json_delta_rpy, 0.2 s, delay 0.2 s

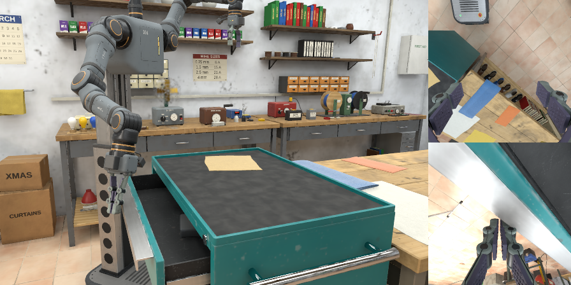R 432 -629 922, 0 -30 -95, 100 0 0, 3. L 401 335 1417, 0 0 -100, 0 100 0, 106. Camera 1014 -1264 1268, -40 89 -20, 91 41 0

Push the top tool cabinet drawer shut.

{"right": {"position": {"x": 15.9, "y": 16.6, "z": 0.0}, "grip": 0.06}, "left": {"position": {"x": 0.5, "y": 1.1, "z": -0.3}}}
